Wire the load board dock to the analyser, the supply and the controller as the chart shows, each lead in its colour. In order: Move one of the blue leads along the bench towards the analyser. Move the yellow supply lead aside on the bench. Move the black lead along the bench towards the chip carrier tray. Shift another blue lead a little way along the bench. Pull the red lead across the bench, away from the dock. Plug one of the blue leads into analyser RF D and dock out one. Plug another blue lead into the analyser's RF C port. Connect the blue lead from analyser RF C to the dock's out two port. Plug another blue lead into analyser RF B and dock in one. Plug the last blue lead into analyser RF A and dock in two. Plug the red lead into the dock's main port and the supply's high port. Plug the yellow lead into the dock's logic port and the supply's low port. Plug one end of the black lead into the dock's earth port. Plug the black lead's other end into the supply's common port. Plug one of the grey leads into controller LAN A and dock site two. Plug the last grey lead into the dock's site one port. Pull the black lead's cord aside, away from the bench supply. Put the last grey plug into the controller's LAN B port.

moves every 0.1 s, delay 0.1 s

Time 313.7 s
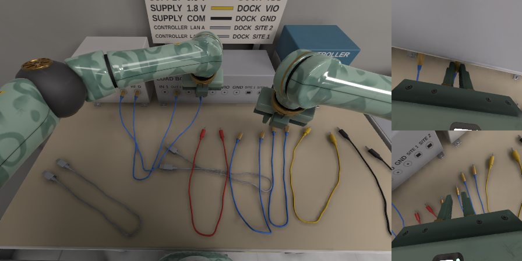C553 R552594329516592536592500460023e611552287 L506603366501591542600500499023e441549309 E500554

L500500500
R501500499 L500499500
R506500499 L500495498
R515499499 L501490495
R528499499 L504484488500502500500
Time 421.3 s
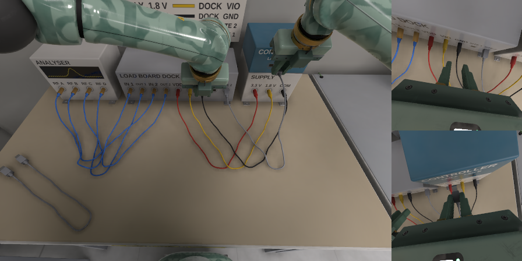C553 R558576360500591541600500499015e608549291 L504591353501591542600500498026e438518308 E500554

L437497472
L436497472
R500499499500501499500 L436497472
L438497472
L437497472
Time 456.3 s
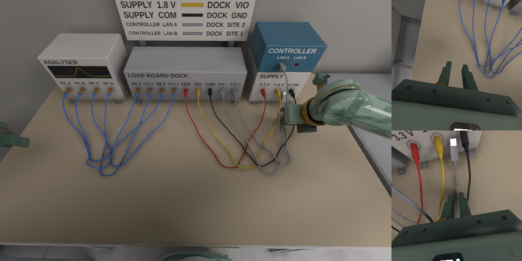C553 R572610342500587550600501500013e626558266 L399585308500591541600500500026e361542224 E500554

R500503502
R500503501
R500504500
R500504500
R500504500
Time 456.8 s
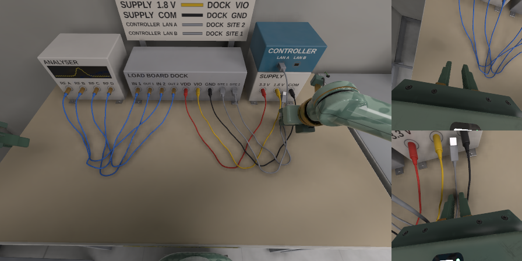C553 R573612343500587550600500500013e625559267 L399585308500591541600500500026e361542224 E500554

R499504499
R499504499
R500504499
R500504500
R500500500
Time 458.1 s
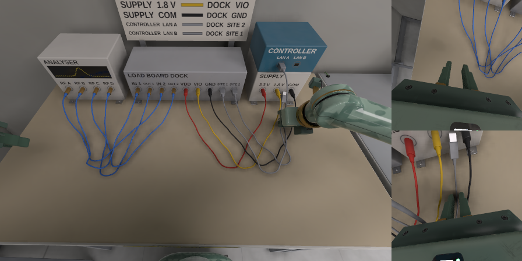C553 R572613343500587550600500499013e625560267 L399585308500591541600500500026e361542224 E500554

hold
hold
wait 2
R500497499
R500493498
R500487496501499500500
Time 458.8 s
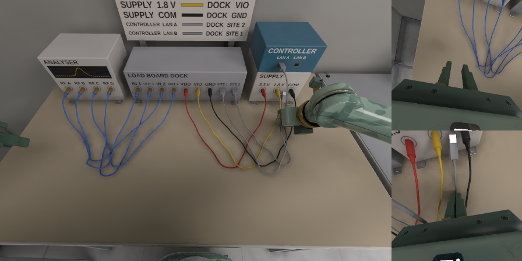C553 R572613343501587550600500499001e625560267 L399585308500591541600500500026e361542224 E500554

R500483496
R500479496
R500476496
R499474497
R500473498
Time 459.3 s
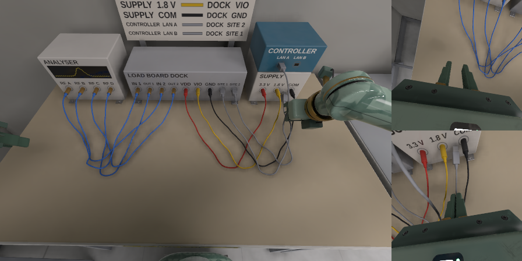C553 R572602340500586551600500500001e627556266 L399585308500591541600500500026e361542224 E500554

R500472499
R500471499
R500471499
R500470499
R500471498
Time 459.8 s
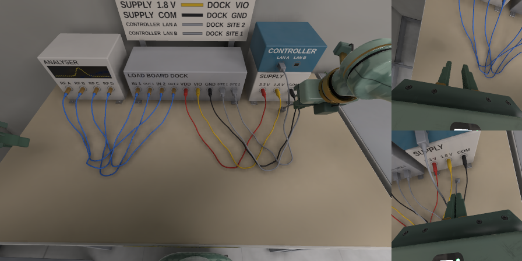C553 R572588340500586551600500500001e627550267 L399585308500591541600501500026e361542224 E500554

R500472498
R501473498
R501475497
R500481498
R500488499
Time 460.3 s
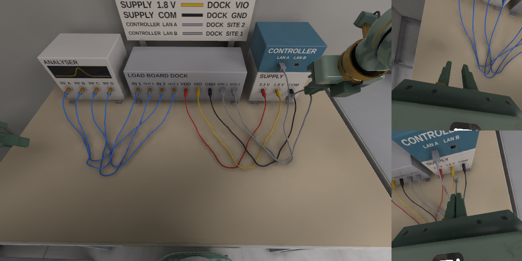C553 R572575339500586551600500500001e628544269 L399585308500591541600501500026e361542224 E500554

R500494499
hold
hold
R500500500
hold
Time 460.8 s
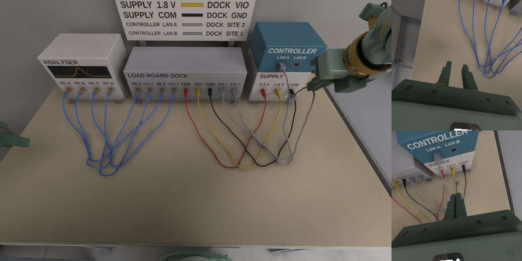C553 R572572338500586551600500500001e628543269 L399585308500591541600500500026e361542224 E500554

hold
R500500500
hold
R501500500
hold
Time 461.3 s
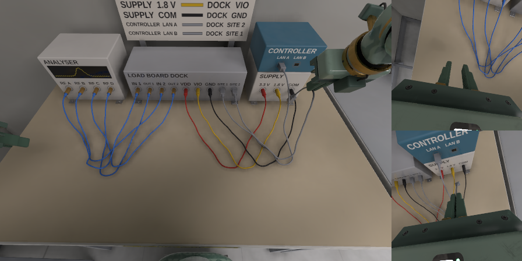C553 R572572338500586551600500500001e628543269 L399585308500591541600500500026e361542224 E500554

hold
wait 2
R503500496500501500500
R507501492500503500500
R514503486499506500500
R520505480499508500500
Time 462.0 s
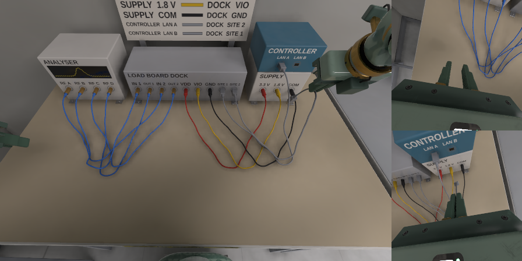C553 R573572337501586551600500498001e629543267 L399585308500591541600500500026e361542224 E500554

R522508478500509500500
R521512480500509500500
R518519484499509500500
R516525488499508500500
R513528490500508500500
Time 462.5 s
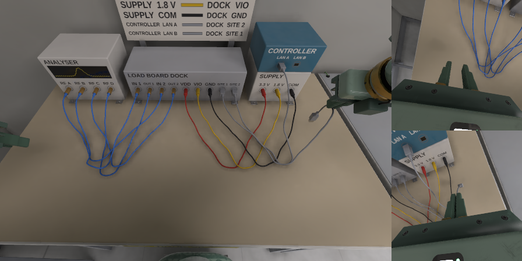C553 R584578327509587549598500482001e634542256 L399585308500591541600500500026e361542224 E500554

R512529491500507500500
R510529492500506500500
R508527492500505500500
R504526491500504500500
R502524491500503500500
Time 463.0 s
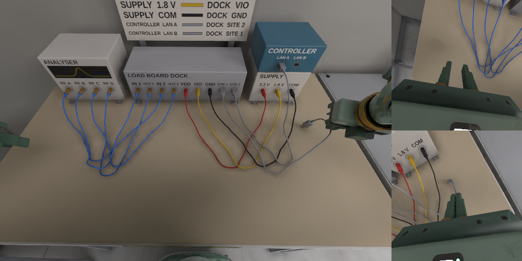C553 R589593323514587548596500471001e635543249 L399585308500591541600500500026e361542224 E500554

R502523491500502500500
R501522492500502500500
R501521492500502500500
R500520493
R500517494500501500500
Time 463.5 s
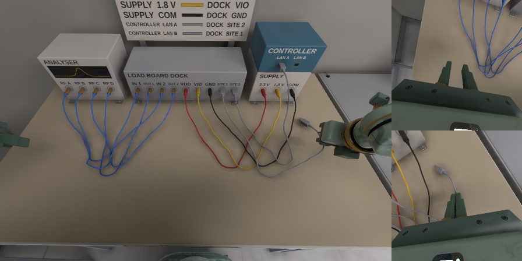C553 R590605319517587547594500466001e635546248 L399585308500591541600500500026e361542224 E500554

R500514495
R500509497
R499506498500500500525
R500503499
R500501499
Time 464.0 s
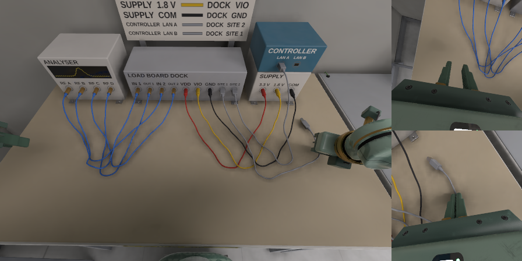C553 R590612317517587547594500465008e635548247 L399585308500591541600500500026e361542224 E500554

hold
R500498499
R500495500499500500500
R500492501
R501487503498500501500
